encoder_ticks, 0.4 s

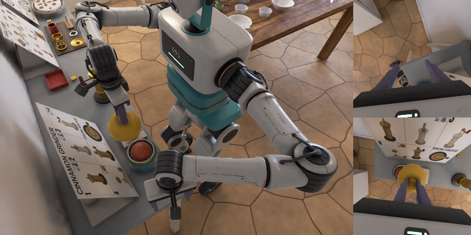R joints 106 5 -84 85 106 -99 83, 403 44 257, 0 -1 -100, 0 -100 1, 28. L joints 126 71 -123 113 -79 87 -67, 399 360 168, 0 0 -100, 97 -26 0, 91. Torso joints 355. Base. Camera 501 545 896, -32 -50 -81, -84 54 0
3256,2100,1090,3021,3252,927,2993,28,3480,2856,647,3329,1145,3038,1284,91,355,0,0,2048

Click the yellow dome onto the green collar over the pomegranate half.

3216,1992,1043,2968,3213,996,3031,12,3480,2855,648,3329,1146,3038,1284,91,355,0,0,2048
